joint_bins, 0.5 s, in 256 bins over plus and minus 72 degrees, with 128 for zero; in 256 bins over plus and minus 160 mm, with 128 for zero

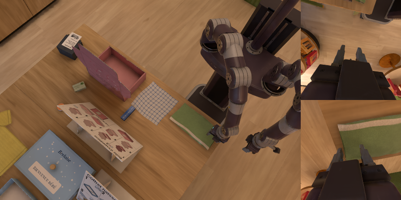R joints -47 61 19 69 -6 35 50, 383 134 42, 0 -9 -100, 3 -99 9, 54. L joints 21 27 30 116 2 8 -112, 338 296 123, 0 0 -100, -100 -2 0, 37. Torso joints 808. Base. Camera 873 13 1355, -30 -21 -93, -64 76 4

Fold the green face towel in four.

127 131 126 124 126 132 132 147 128 129 127 127 123 129 133 98 128 128 128 128
